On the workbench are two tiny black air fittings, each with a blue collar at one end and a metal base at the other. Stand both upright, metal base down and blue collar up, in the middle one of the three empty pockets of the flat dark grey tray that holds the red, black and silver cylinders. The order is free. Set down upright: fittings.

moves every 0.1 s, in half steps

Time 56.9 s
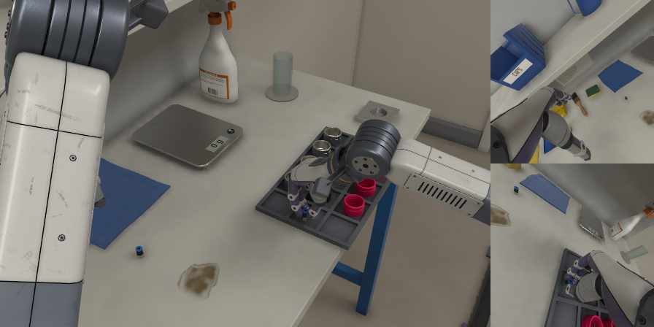C541 R527671415500600500430500571003t515537625i524557626m506553625r490541558l479541553e618635361 L450587346500600501584500445096t515512623i521394624m504394625r487393622l472396602e465589267

R502510501r500500501
R500508500
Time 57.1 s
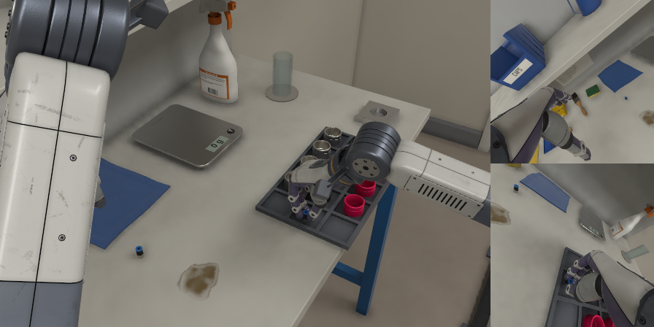C541 R527672415500600500430500571003t515537625i524557626m507553625r490541559l479541553e618636360 L450587346500600501584500445096t515512623i521394624m504394625r487393622l472396602e465589267

R500508500
R500508500t501506498
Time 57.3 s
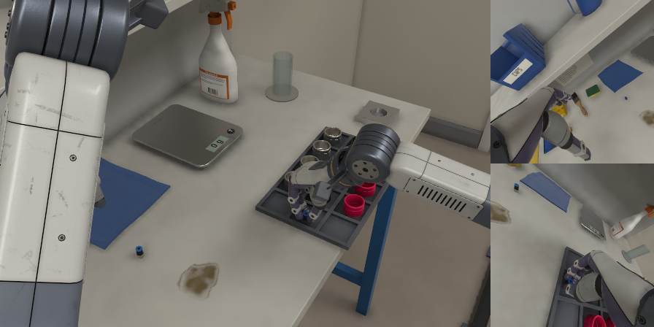C541 R527672415500600500430500571003t515537625i524557626m507553625r490541559l479541553e618636360 L450587346500600501584500445096t515512623i521394624m504394625r487393622l472396602e465589267

Rt501505498i499497499
Rt500502500i500499500m500499500
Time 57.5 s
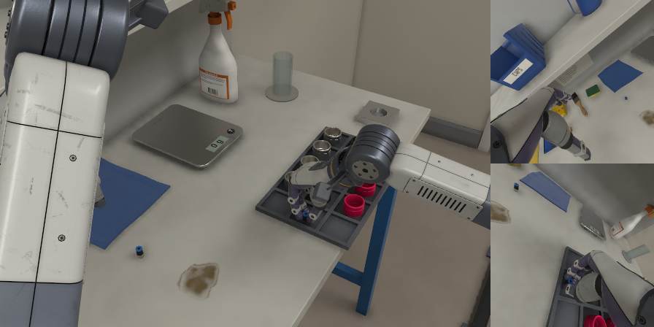C541 R527673415500600500430500571003t516537624i524557626m507553625r490541559l479541553e618636360 L450587346500600501584500445096t515512623i521394624m504394625r487393622l472396602e465589267

Rt500499500i500501500m500501500
Rt500497500i500503500m500504500
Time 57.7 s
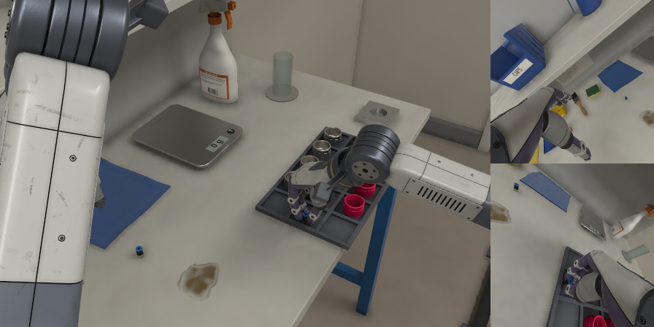C541 R527673415500600500430500571005t516536625i524558626m507553625r490541559l479541553e618636360 L450587346500600501584500445096t515512623i521394624m504394625r487393622l472396602e465589267

Rt500495500i500505500m500506500
Rt499495500i499505500m500509500r500500502l500499502
